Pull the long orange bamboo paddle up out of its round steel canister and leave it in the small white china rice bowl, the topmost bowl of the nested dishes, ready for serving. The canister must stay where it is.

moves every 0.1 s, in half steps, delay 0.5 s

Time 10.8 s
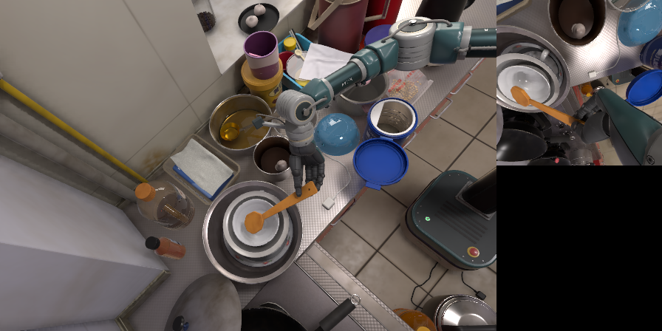C565 R498688306491534407528591531000t516538623i521552626m503550624r488547621l473549610e569650382

R498526499
R498518499
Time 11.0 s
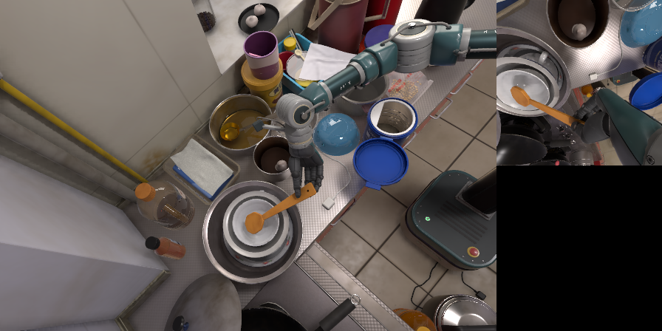C565 R497693307490534406529591530000t516538623i521552626m503550624r488547621l473549610e570652381

R501512498
hold
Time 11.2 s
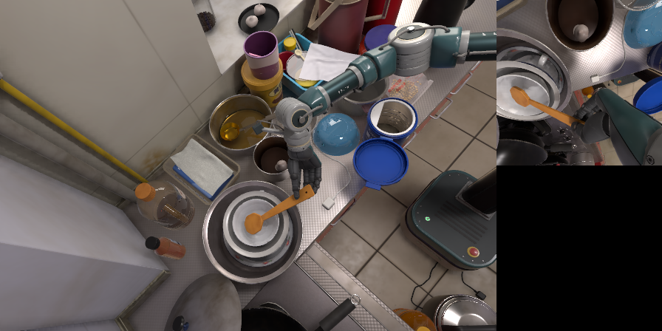C565 R496697307490534406529591530000t516538623i521552626m503550625r488547621l473549610e570653380

R504500501
R504498501
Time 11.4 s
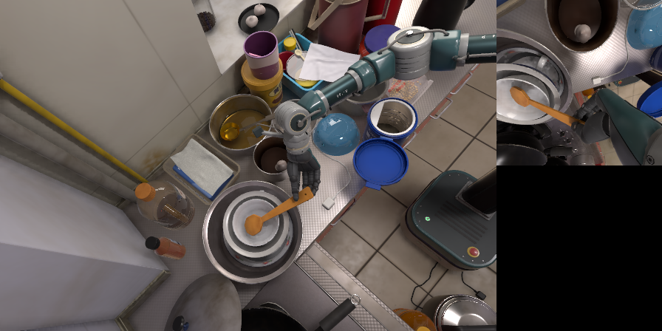C565 R495700307490534406529591530000t516538623i521552626m503550625r488547621l473549610e570655379

hold
R504498499501500498500t498524489i498479490m501495497r500497498
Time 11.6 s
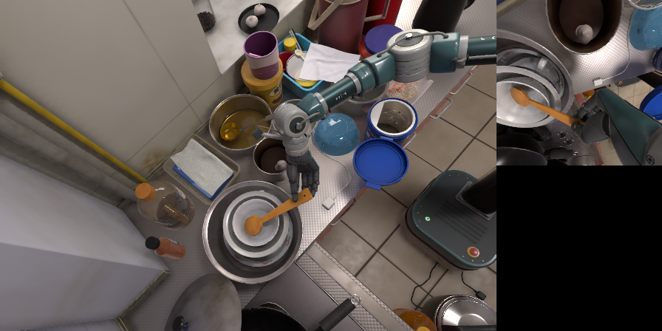C565 R495702307490534406529591530000t516538623i521552626m503550625r488547621l473549610e569656378

Rt499507498i499494498m500499500r500499500
Rt500499500i500501500m500501500r500501500l500501500
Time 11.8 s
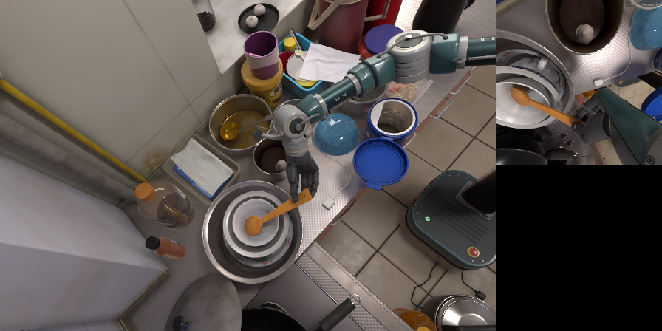C565 R494703307490534406529591530000t516538623i521552626m503550625r488547621l473549610e569656377

Rt500499500i500501500m500501500r500501500l500502500
Rt500499499i500503500m500502499r500502500l500503500
Rt500499499m500503500r500503500l500503500
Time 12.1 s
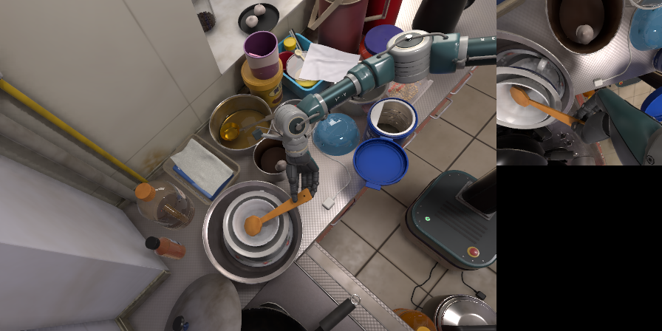C565 R494703307490534406529591530000t516538623i521552626m503550625r488547621l473549610e569656377

Rt499496499i500510500m500509500r501508500l500506500
Rt499489500i500515498m500514501r501512500l500514500
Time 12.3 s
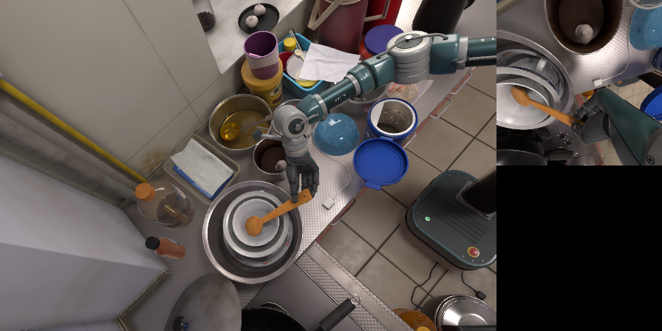C565 R495703307490534407530591530000t516536624i521553626m503550625r488548622l473549610e569656377

Rt499486501i500519499m500514501r500516500l500516500
Rt499492501i501513499m500511500r499511500
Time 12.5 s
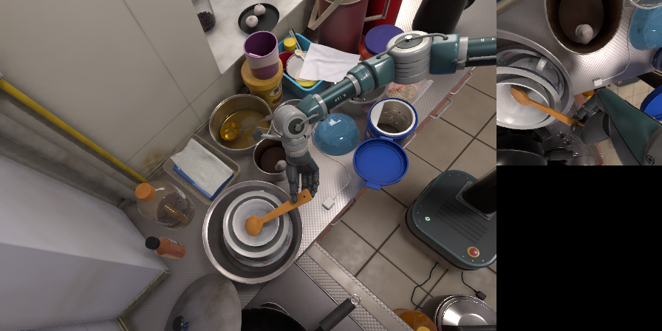C565 R495703307490534407530591530002t516534624i521552626m503551625r488548622l473551609e569656377

Rt500499500i501505500r499510500l500509500
Rt500502500m501503500
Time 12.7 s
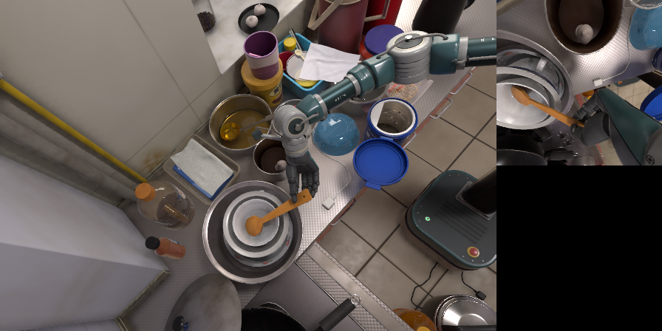C565 R494703307490534407530591530005t516533623i520553626m503553624r488550622l473553609e569656377

R503496505
R506490522
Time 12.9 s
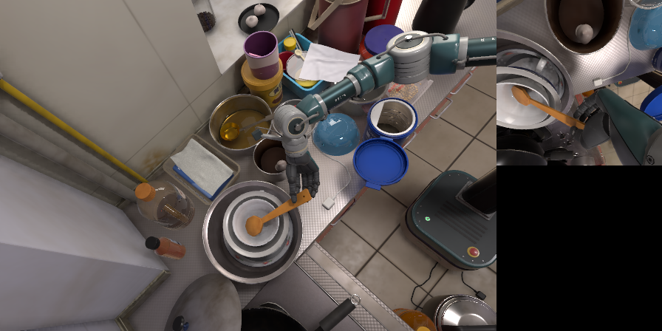C565 R495703307490534407530591530021t515526623i520563625m503563625r489559622l473562610e569656377

R509482542
R513474566
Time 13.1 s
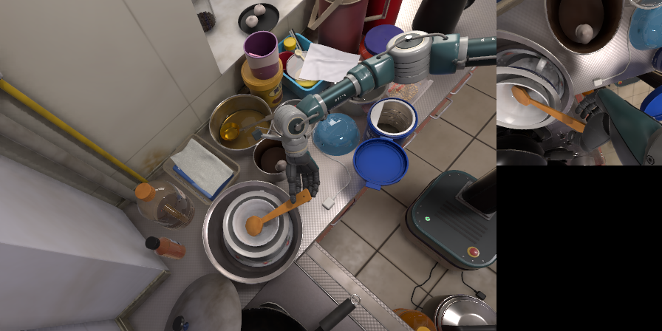C565 R494703307490534407530591530035t515521624i521572625m503569625r488567622l473569610e569656377

R516464577
R516444573
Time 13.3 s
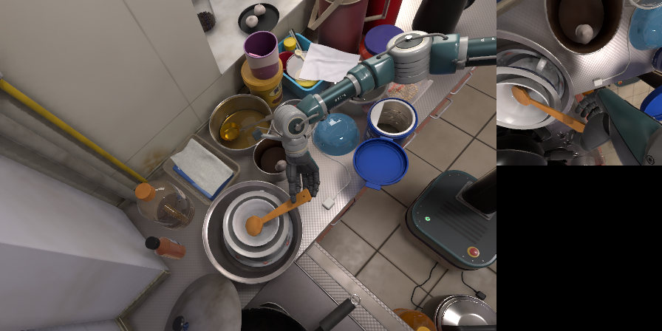C565 R494703307490534407530591530034t515522624i521571625m504571625r488571622l473573610e569656377

R513424558
R512412539
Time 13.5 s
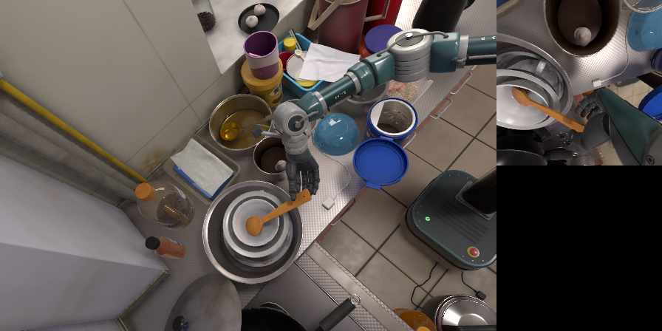C565 R495702310490534407530591530034t515523624i521571625m504571625r487572622l473573610e569656378

R510412525
R509428519
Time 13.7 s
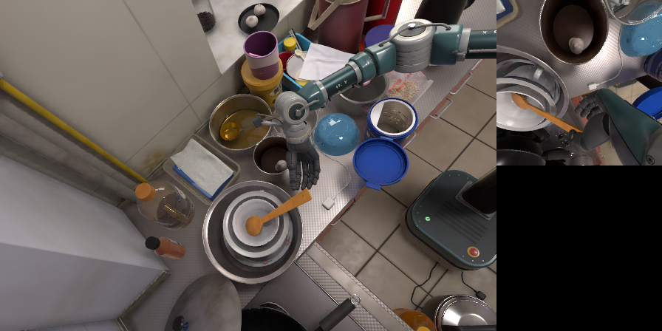C565 R496699317490534407530591530033t515523624i521571625m504571625r487572622l473573610e571654383

R507448514
R504472507
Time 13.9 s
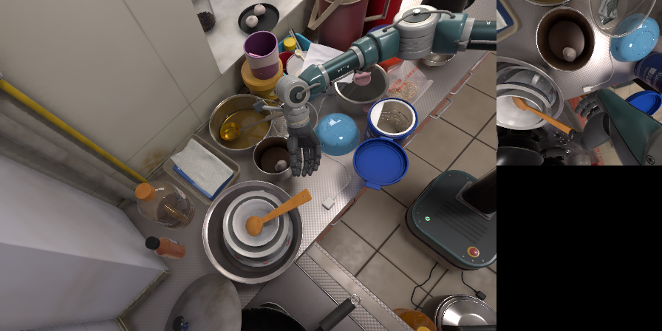C565 R497693325490534407530591530033t515523624i521571625m504571625r487572622l473573610e573650389

R504490501
hold
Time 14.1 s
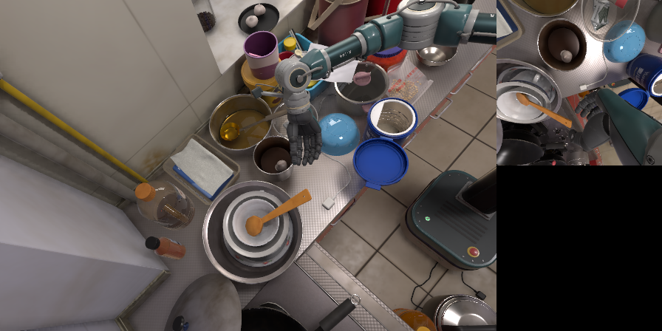C565 R498684329490534407530591530033t515523624i521571625m504571625r487572622l473573610e574646393

hold
hold
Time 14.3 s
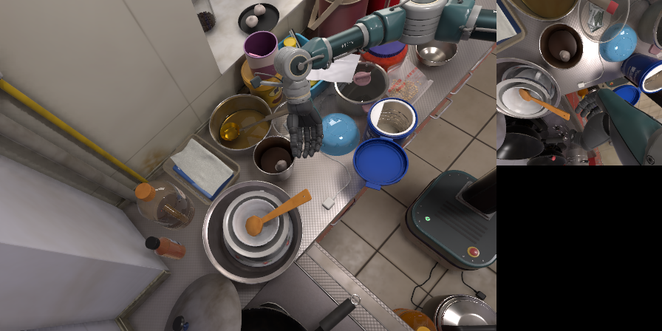C565 R498677330490534407530591530033t515523624i521571625m504571625r487572622l473573610e575643394

hold
hold
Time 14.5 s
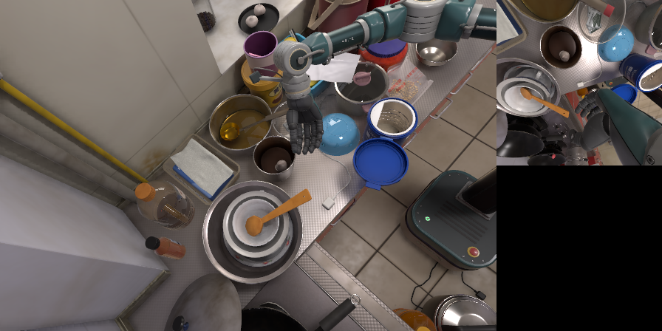C565 R498675331490534407530591530033t515523624i521571625m504571625r487572622l473573610e575642395

hold
hold
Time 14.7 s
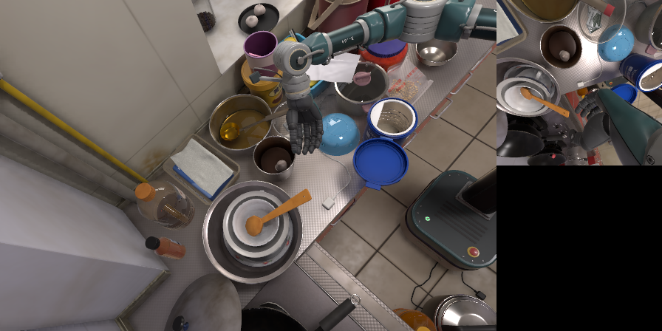C565 R498675331490534407530591530033t515523624i521571625m504571625r487572622l473573610e575642395

hold
hold
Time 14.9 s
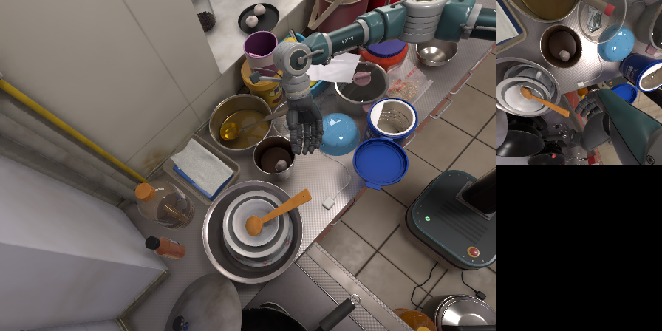C565 R498675331490534407530591530033t515523624i521571625m504571625r487572622l473573610e575642395

hold
hold
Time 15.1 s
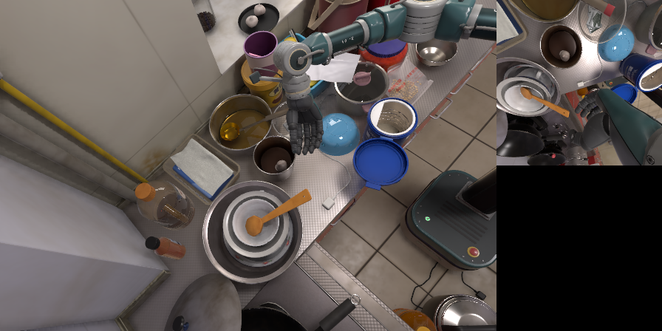C565 R498675331490534406530591530033t515523624i521571625m504571625r487572622l473573610e575642395

done
